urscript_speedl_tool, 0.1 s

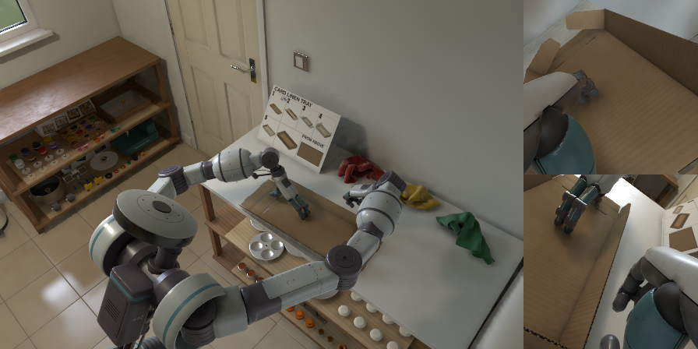R 332 1442 1203, 0 100 0, -73 0 68, 19, tips 24 31 133, 25 86 135, 8 54 93. L 31 1496 1279, 2 100 0, -69 2 72, 119, tips 21 44 130, 30 -159 130, 6 -161 132. Base. Camera 2293, -4 71 71, 100 6 0

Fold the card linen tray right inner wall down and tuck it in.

speedl(in_tool([-0.002, 0.022, 0.045, 0.00, 0.00, 0.00]), a=5) # right
rq_move(215) # right
set_thumb([0.000, 0.000, 0.000]) # right
set_index([0.000, 0.000, 0.000]) # right
set_middle([0.000, 0.000, 0.000]) # right
speedl(in_tool([0.000, 0.000, 0.000, 0.00, 0.00, 0.00]), a=5) # left
rq_move(0) # left
set_thumb([0.000, 0.000, 0.000]) # left
set_index([0.000, 0.000, 0.000]) # left
set_middle([0.000, 0.000, 0.000]) # left
set_base([0.000, 0.000, 0.00])
